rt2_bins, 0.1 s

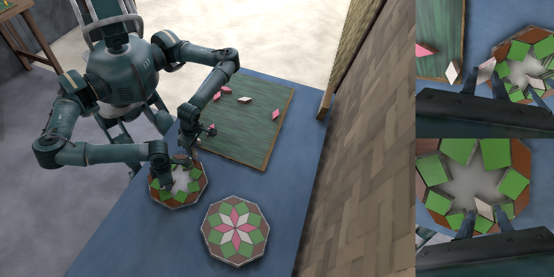R 488 -140 45, 0 0 -100, 91 -40 0, 41. L 449 16 77, 0 0 -100, 36 -93 0, 28. Base. Camera 916 -308 902, -45 39 -80, 66 75 0

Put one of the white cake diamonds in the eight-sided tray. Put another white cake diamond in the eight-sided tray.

0 137 116 131 127 129 109 160 128 111 127 128 128 128 204 128 128 128
